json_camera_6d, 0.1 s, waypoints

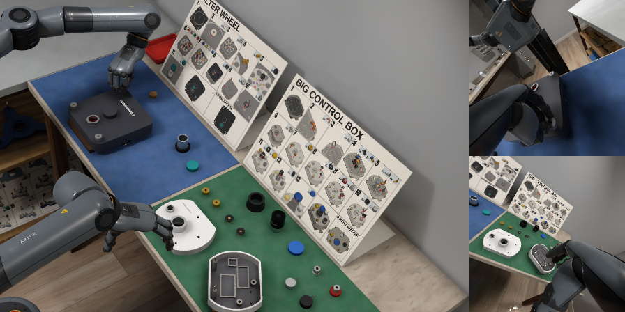R -201 173 1332, -8 70 71, 93 -20 30, 96, tips 17 -13 122, 29 106 123, 6 107 125, -18 107 121. L -334 -207 1922, -8 70 71, 51 -58 63, 0, tips 10 -45 118, 25 -61 124, 6 -52 123, -14 -42 57. Base. Camera 2180, 8 -70 -71
{"right": {"position": [-0.201, 0.173, 1.332], "rotation": [-0.346, -0.689, 0.636, 0.935, -0.195, 0.297], "gripper": 0.096, "thumb": [0.017, -0.013, 0.122], "index": [0.029, 0.106, 0.123], "middle": [0.006, 0.107, 0.125], "ring": [-0.018, 0.107, 0.121]}, "left": {"position": [-0.334, -0.207, 1.922], "rotation": [-0.858, -0.409, 0.311, 0.507, -0.583, 0.635], "gripper": 0.000, "thumb": [0.010, -0.045, 0.118], "index": [0.025, -0.061, 0.124], "middle": [0.006, -0.052, 0.123], "ring": [-0.014, -0.042, 0.057]}, "base": [0.000, 0.000, 0.000]}

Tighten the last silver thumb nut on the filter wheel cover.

{"right": {"position": [-0.202, 0.172, 1.333], "rotation": [-0.347, -0.689, 0.636, 0.935, -0.196, 0.297], "gripper": 0.096, "thumb": [0.017, -0.013, 0.122], "index": [0.029, 0.106, 0.124], "middle": [0.006, 0.107, 0.125], "ring": [-0.018, 0.107, 0.121]}, "left": {"position": [-0.336, -0.208, 1.925], "rotation": [-0.813, -0.458, 0.359, 0.576, -0.548, 0.607], "gripper": 0.000, "thumb": [0.021, -0.070, 0.105], "index": [0.023, -0.040, 0.115], "middle": [0.006, -0.036, 0.114], "ring": [-0.013, -0.042, 0.057]}, "base": [0.000, 0.000, 0.000]}
